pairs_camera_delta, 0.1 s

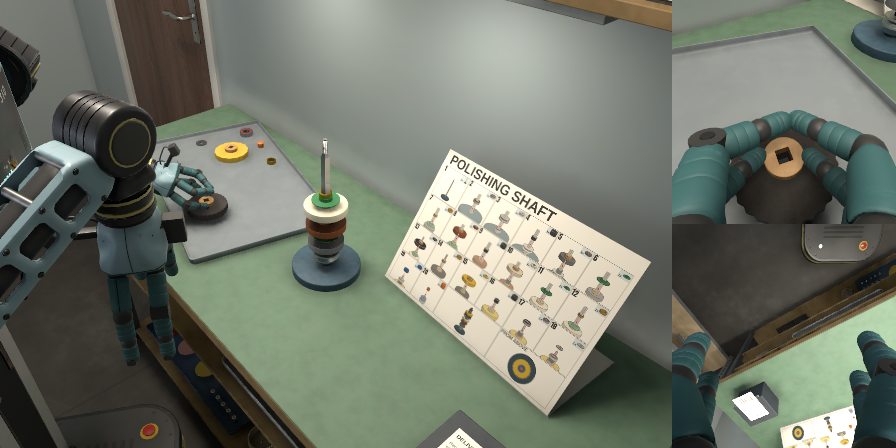R -210 94 637, 0 80 60, -20 -59 78, 112, tips 19 -66 131, 19 66 131, -19 66 131, -19 -66 131. L -310 -72 1338, 86 35 37, 10 60 -79, 0, tips 19 10 126, 19 -2 123, -19 -23 130, -19 23 130. Base. Camera 812, 0 -80 -60

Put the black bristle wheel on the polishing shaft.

R: position x=+0 y=+0 z=+0 | L: position x=+18 y=-32 z=-29 rotation rx=+0.0 ry=+4.1 rz=+3.7 grip=+24 thumb thumb_x=+0 thumb_y=+10 thumb_z=+4 index index_x=+0 index_y=-19 index_z=+7 middle middle_x=+0 middle_y=+3 middle_z=+2 ring ring_x=+0 ring_y=-3 ring_z=+2 | base forward=+0 left=+0 turn_left=+0.0
